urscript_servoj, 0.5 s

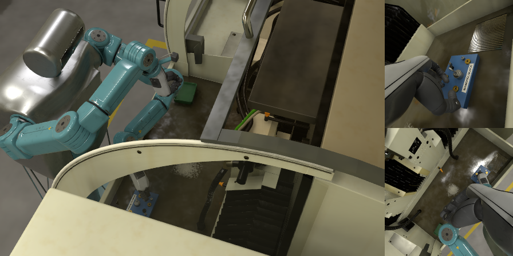R joints 132 4 -79 72 -66 87 -16, 456 120 471, 13 86 -50, 17 -52 -84, 0, tips 15 48 122, 23 49 125, 8 49 124. L joints 78 9 -99 109 32 -74 76, 398 -86 34, 0 1 -100, -84 55 0, 12, tips 18 -28 106, 17 -66 108, 6 -44 74. Torso joints 300. Base. Camera 964 -867 1666, -25 55 -79, 91 42 0
servoj([2.2952, 0.0718, -1.3852, 1.2517, -1.1592, 1.5120, -0.2715]) # right
rq_move(255) # right
set_thumb([0.015, 0.048, 0.122]) # right
set_index([0.023, 0.049, 0.125]) # right
set_middle([0.008, 0.049, 0.124]) # right
servoj([1.3700, 0.1519, -1.7311, 1.8968, 0.5644, -1.2923, 1.3252]) # left
rq_move(223) # left
set_thumb([0.018, -0.028, 0.106]) # left
set_index([0.017, -0.066, 0.108]) # left
set_middle([0.006, -0.044, 0.074]) # left
set_torso([0.300])
set_base([0.000, 0.000, 0.0000])

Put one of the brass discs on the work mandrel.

set_thumb([0.019, 0.074, 0.106]) # right
set_index([0.019, 0.028, 0.113]) # right
set_middle([0.005, 0.039, 0.119]) # right
servoj([1.3320, 0.1482, -1.7541, 1.8583, 0.5217, -1.2587, 1.3237]) # left
set_thumb([0.018, -0.027, 0.106]) # left
set_index([0.017, -0.065, 0.108]) # left
